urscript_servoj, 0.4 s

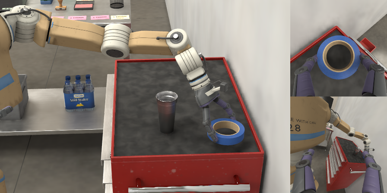R joints 76 37 -57 92 -60 56 123, 336 -57 283, -44 88 -16, 81 47 35, 126, tips 0 -74 146, 0 74 147. L joints 66 45 -23 32 -60 -34 139, 593 580 50, 57 7 -82, 11 -99 0, 102, tips 0 60 147, 0 -59 147. Torso joints 582. Camera 1274 -491 880, -60 63 -50, 73 68 -1
servoj([1.3201, 0.6464, -0.9911, 1.6024, -1.0480, 0.9795, 2.1485]) # right
rq_move(0) # right
set_thumb([0.000, -0.074, 0.146]) # right
set_index([0.000, 0.074, 0.147]) # right
servoj([1.1591, 0.7898, -0.4043, 0.5611, -1.0441, -0.5933, 2.4271]) # left
rq_move(49) # left
set_thumb([0.000, 0.060, 0.147]) # left
set_index([0.000, -0.059, 0.147]) # left
set_torso([0.582])

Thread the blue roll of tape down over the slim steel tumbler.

servoj([1.3199, 0.6471, -0.9922, 1.6015, -1.0481, 0.9802, 2.1470]) # right
servoj([1.2482, 0.9291, -0.3694, 0.7532, -1.4284, -0.5346, 2.5200]) # left
rq_move(79) # left
set_thumb([0.000, 0.032, 0.147]) # left
set_index([0.000, -0.016, 0.143]) # left
